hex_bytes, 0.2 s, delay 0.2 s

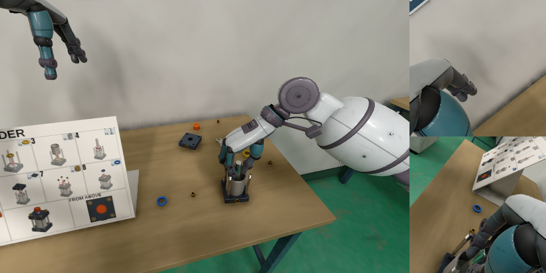R 100 397 351, -1 100 -2, -100 -2 -9, 8, tips 21 42 153, 34 70 154, 8 71 154. L -360 130 476, 0 100 0, 9 0 -100, 119, tips 21 14 152, 30 -130 154, 6 -130 154. Base. Camera 1363, 0 61 79, 100 0 0

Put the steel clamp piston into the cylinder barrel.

8037FF7FB800800800E5B8017E87FA804819805800816806800800800800800800000800800800800800800800800800800800800
